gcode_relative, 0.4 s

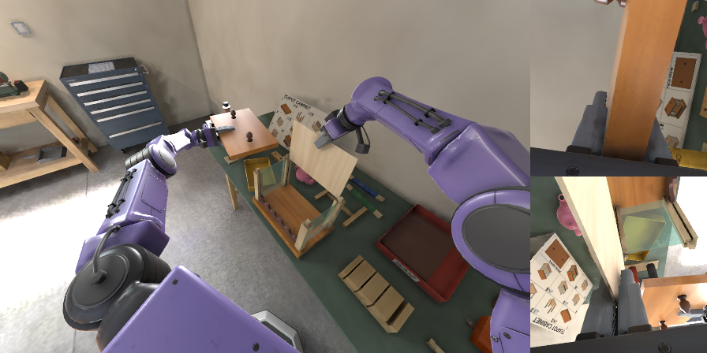R 637 121 392, 21 45 -87, -90 43 0, 8. L 657 519 297, 73 -68 0, 0 0 -100, 27. Base. Camera 121 41 749, 59 34 -73, 50 -87 0

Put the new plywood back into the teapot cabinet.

T1 G91 G1 X0.3 Y0.2 Z-7.3 A0.0 B0.0 C0.0 S0.0
T2 G91 G1 X0.0 Y0.0 Z0.0 A0.0 B0.0 C0.0 S0.0
